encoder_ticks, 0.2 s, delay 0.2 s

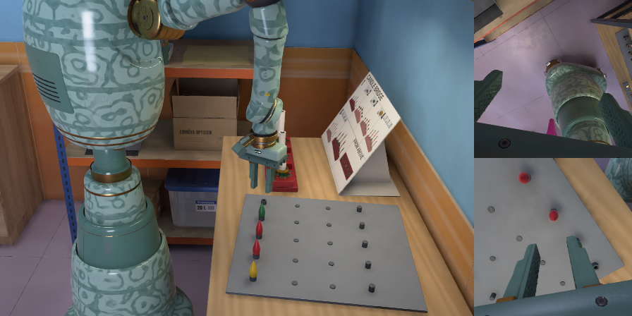R joints -6 116 -71 123 51 -12 42, 107 -524 172, 0 0 -100, -21 98 -1, 32. L joints 80 58 -89 117 110 -101 90, 398 262 271, 1 0 -100, 0 -100 0, 110. Torso joints 437. Base. Camera -768 -1257 849, 65 60 -47, 69 -72 1
1975,3368,1245,3443,2628,1911,2525,32,2955,2711,1038,3375,3300,898,3074,110,437,0,0,2048

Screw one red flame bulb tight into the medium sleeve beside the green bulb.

1975,3280,1252,3384,2618,1879,2529,31,2956,2711,1038,3376,3300,898,3075,110,437,0,0,2048
